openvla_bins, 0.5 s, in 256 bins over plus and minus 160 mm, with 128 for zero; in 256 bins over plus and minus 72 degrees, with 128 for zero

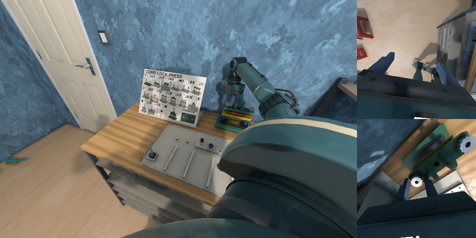R 281 -92 738, 0 79 62, 66 46 -59, 35. L -448 246 145, -14 71 69, 62 -48 62, 110. Base. Head -42 38. Camera 1359, 0 -79 -62

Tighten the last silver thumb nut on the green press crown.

127 129 128 128 52 68 82 128 128 128 128 128 128 254 128 128 128 128 128
